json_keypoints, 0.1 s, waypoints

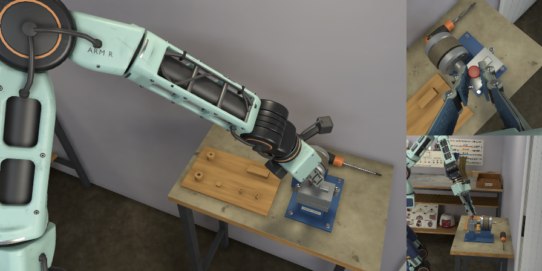R 407 -435 142, 33 -41 -85, -75 -66 2, 19. Base. Camera -95 -310 773, 69 15 -71, 14 -99 -8
{"arm": {"points": [367.3, -386.4, 243.7, 422.0, -422.3, 141.2, 392.8, -447.8, 142.0]}, "base": [0.0, 0.0, 0.000]}

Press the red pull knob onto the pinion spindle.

{"arm": {"points": [366.6, -388.1, 243.3, 414.7, -428.5, 140.5, 399.6, -442.0, 140.8]}, "base": [-0.4, 0.3, 0.000]}
